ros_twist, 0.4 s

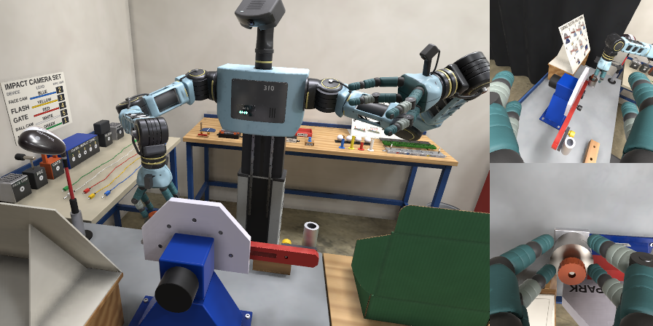R 542 -182 1054, 0 -1 -100, -15 99 -1, 33, tips 19 -25 131, 19 24 131, -19 26 131, -19 -26 131. L 542 304 1379, 39 -87 -30, -87 -45 20, 112, tips 18 66 131, 19 -66 131, -19 -66 131, -19 66 131. Base. Camera 1203 191 1513, -90 -19 -39, -22 97 4

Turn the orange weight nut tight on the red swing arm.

right_twist: {linear: {x: 0.026, y: -0.027, z: 0.003}, angular: {x: 0.00, y: 0.01, z: 2.04}}
right_gripper: {position: 0.032}
right_thumb: {thumb_x: 0.000, thumb_y: 0.015, thumb_z: 0.000}
right_index: {index_x: 0.000, index_y: -0.014, index_z: -0.001}
right_middle: {middle_x: 0.000, middle_y: -0.017, middle_z: 0.000}
right_ring: {ring_x: 0.000, ring_y: 0.015, ring_z: 0.000}
left_twist: {linear: {x: 0.000, y: -0.001, z: 0.000}, angular: {x: 0.00, y: 0.00, z: 0.00}}
left_gripper: {position: 0.112}
left_thumb: {thumb_x: 0.000, thumb_y: 0.000, thumb_z: 0.000}
left_index: {index_x: 0.000, index_y: 0.000, index_z: 0.000}
left_middle: {middle_x: 0.000, middle_y: 0.000, middle_z: 0.000}
left_ring: {ring_x: 0.000, ring_y: 0.000, ring_z: 0.000}
cmd_vel: {linear: {x: 0.000, y: 0.000}, angular: {z: 0.000}}
